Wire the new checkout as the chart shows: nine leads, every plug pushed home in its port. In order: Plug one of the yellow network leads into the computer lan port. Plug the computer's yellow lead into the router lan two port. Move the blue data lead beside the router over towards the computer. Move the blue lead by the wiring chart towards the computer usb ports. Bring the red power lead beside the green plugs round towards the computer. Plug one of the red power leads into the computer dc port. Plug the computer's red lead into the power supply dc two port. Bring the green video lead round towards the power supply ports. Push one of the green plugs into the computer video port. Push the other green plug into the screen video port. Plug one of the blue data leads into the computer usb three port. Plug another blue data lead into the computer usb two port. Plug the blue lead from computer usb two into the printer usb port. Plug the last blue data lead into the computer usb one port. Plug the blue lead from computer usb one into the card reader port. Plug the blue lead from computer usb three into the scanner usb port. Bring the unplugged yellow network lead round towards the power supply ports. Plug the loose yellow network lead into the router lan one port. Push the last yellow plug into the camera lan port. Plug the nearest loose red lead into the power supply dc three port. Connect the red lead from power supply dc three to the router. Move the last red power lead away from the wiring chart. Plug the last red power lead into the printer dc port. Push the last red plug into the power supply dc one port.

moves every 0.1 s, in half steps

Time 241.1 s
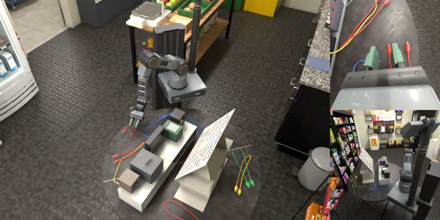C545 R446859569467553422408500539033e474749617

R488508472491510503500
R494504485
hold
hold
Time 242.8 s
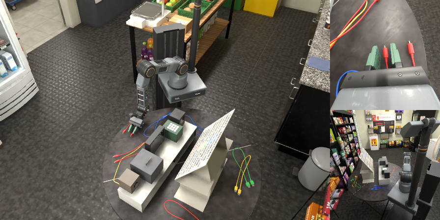C545 R442872566460550423411499546027e470763611

R500508498500500500503
R500504500
hold
hold
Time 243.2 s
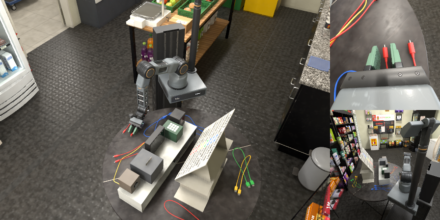C545 R442873566460549423411499546030e470764611

R500500500500500500503
R500500500500500500495
hold
hold
R500500500500500500474
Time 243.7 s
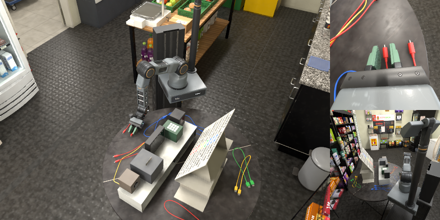C545 R442873566460549423411499546025e470764611

hold
hold
hold
hold
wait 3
